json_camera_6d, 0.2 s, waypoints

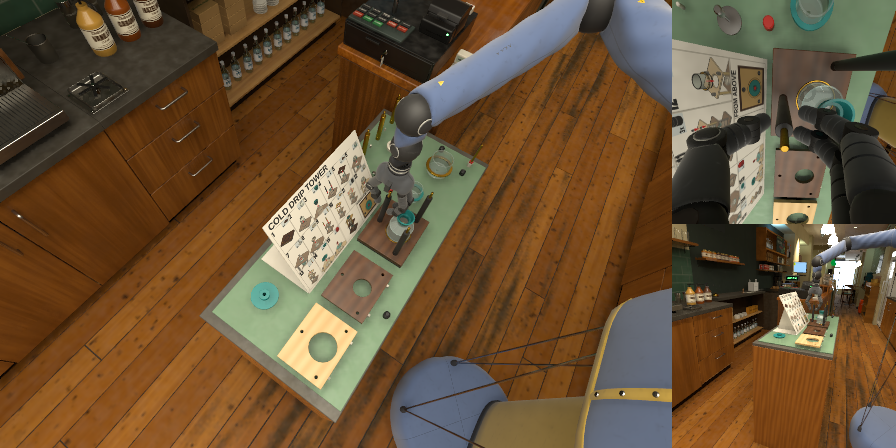R 155 -65 1083, -6 47 88, 82 52 -22, 32, tips 0 -29 176, 15 28 178, -15 24 177. Base. Camera 1910, 8 -47 -88
{"arm": {"position": [0.155, -0.065, 1.083], "rotation": [0.562, -0.712, 0.421, 0.825, 0.519, -0.223], "gripper": 0.032, "thumb": [0.000, -0.029, 0.176], "index": [0.015, 0.028, 0.178], "middle": [-0.015, 0.024, 0.177]}, "base": [0.000, 0.000, 0.000]}

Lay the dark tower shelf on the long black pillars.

{"arm": {"position": [0.155, -0.065, 1.083], "rotation": [0.562, -0.712, 0.420, 0.825, 0.519, -0.223], "gripper": 0.036, "thumb": [0.000, -0.030, 0.176], "index": [0.015, 0.029, 0.178], "middle": [-0.015, 0.029, 0.178]}, "base": [0.000, 0.000, 0.000]}
